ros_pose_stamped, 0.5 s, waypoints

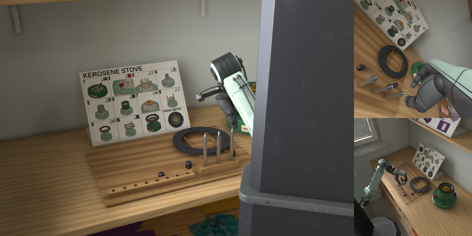R 388 204 188, 14 -31 -94, 93 37 1, 14, tips 20 33 148, 21 79 150, 8 52 90, -14 48 80. Base. Camera -787 89 721, 88 23 -41, 24 -97 -2
pose: {position: {x: 0.3875, y: 0.2038, z: 0.1882}, orientation: {x: 0.552, y: 0.816, z: -0.092, w: 0.148}}
gripper: {position: 0.0137}
thumb: {thumb_x: 0.0201, thumb_y: 0.0330, thumb_z: 0.1483}
index: {index_x: 0.0207, index_y: 0.0793, index_z: 0.1502}
middle: {middle_x: 0.0083, middle_y: 0.0522, middle_z: 0.0897}
ring: {ring_x: -0.0138, ring_y: 0.0484, ring_z: 0.0797}
base: {forward: 0.0000, left: 0.0000, turn_left: 0.000}

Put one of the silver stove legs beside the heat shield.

pose: {position: {x: 0.3846, y: 0.2038, z: 0.1337}, orientation: {x: 0.552, y: 0.816, z: -0.095, w: 0.144}}
thumb: {thumb_x: 0.0197, thumb_y: 0.0323, thumb_z: 0.1484}
index: {index_x: 0.0206, index_y: 0.0793, index_z: 0.1501}
middle: {middle_x: 0.0083, middle_y: 0.0523, middle_z: 0.0894}
ring: {ring_x: -0.0138, ring_y: 0.0484, ring_z: 0.0798}
base: {forward: 0.0000, left: -0.0001, turn_left: 0.000}
